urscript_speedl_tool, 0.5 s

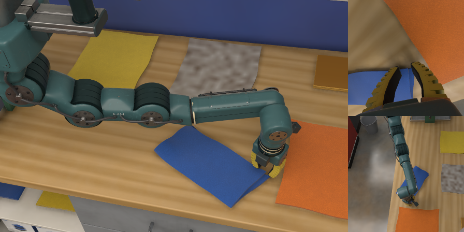R 137 1150 827, -5 98 17, 79 14 -60, 28. Camera 1175, -8 74 67, 99 10 0

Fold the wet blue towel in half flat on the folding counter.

speedl(in_tool([-0.002, 0.002, 0.015, 0.00, 0.00, -0.02]), a=5)
rq_move(179)
